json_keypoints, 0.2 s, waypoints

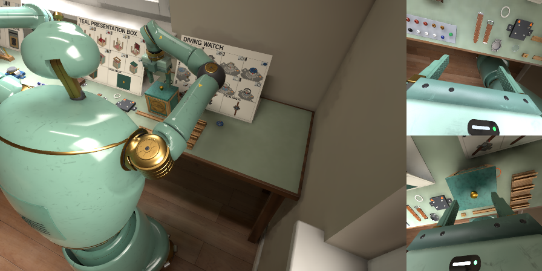R 539 -3 159, 0 0 -100, 3 -100 0, 75. L 377 348 209, 0 0 -100, 0 -100 0, 110. Base. Camera -121 -505 749, 60 26 -76, 42 -91 2
{"right": {"points": [538.9, -3.4, 278.8, 537.1, 44.2, 158.9, 540.0, -50.5, 158.7]}, "left": {"points": [377.4, 348.2, 328.7, 377.5, 283.3, 208.7, 377.3, 413.3, 208.7]}, "base": [0.0, 0.0, 0.000]}

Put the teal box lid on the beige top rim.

{"right": {"points": [497.1, -4.2, 339.9, 493.7, 61.6, 220.5, 497.6, -68.0, 219.3]}, "left": {"points": [376.9, 348.2, 329.1, 377.2, 283.3, 209.0, 377.0, 413.3, 209.1]}, "base": [-0.1, 0.0, 0.000]}
